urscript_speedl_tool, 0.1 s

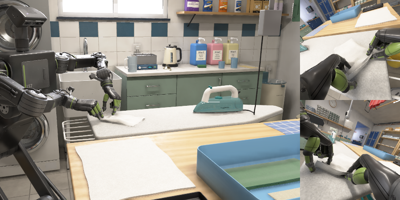R -245 441 1441, 54 80 24, 83 -48 -28, 0, tips 17 39 126, 16 54 126, 7 45 63, -10 43 56, -22 42 51. L -215 447 1541, -18 95 -24, -82 -1 58, 28, tips 15 -17 124, 15 -76 125, 6 -44 75, -10 -40 66, -21 -39 60. Camera 462, 0 24 97, 100 -1 0

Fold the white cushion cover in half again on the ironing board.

speedl(in_tool([0.002, 0.013, 0.001, 0.00, 0.00, 0.00]), a=5) # right
rq_move(255) # right
set_thumb([-0.007, -0.095, 0.025]) # right
set_index([-0.018, 0.099, 0.030]) # right
set_middle([0.000, -0.005, 0.046]) # right
set_ring([0.001, -0.011, 0.031]) # right
set_little([0.000, -0.003, 0.023]) # right
speedl(in_tool([0.000, 0.000, 0.000, 0.00, 0.00, 0.00]), a=5) # left
rq_move(180) # left
set_thumb([0.000, 0.000, 0.000]) # left
set_index([0.000, 0.000, 0.000]) # left
set_middle([0.000, 0.000, 0.000]) # left
set_ring([0.000, 0.000, 0.000]) # left
set_little([0.000, 0.000, 0.000]) # left
